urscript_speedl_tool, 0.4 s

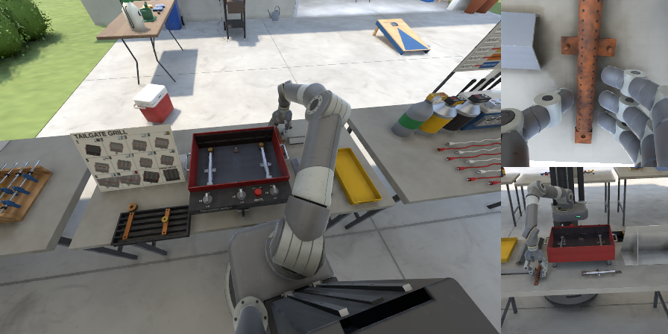R 181 745 786, 0 100 0, -99 0 -13, 28, tips 0 -25 173, 30 27 177, 0 27 177, -30 28 177. Base. Head -15 55. Camera 773, 0 82 57, 100 0 0

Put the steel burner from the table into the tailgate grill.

speedl(in_tool([0.001, 0.001, -0.058, 0.00, 0.00, 0.00]), a=5)
rq_move(181)
set_thumb([0.000, 0.000, 0.000])
set_index([0.000, 0.000, 0.000])
set_middle([0.000, 0.000, 0.000])
set_ring([0.000, 0.000, 0.000])
set_base([0.000, 0.000, 0.000])
set_head([0.00, 0.00])
